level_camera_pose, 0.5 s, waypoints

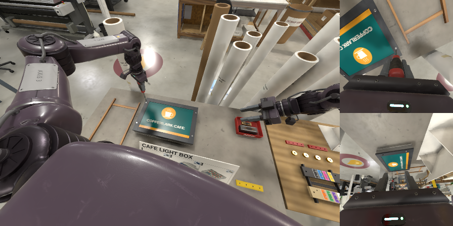R 349 458 282, -67 71 22, -31 -1 -95, 47. L -184 535 539, 0 100 0, -68 0 73, 29. Base. Head 23 57. Camera 1633, 0 84 54, 100 0 0
R587615320433571522469499405047 L454634385500600500432500573029 B500500500 E500500

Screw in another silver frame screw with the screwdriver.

R587615321 L454634384500600500400500495000
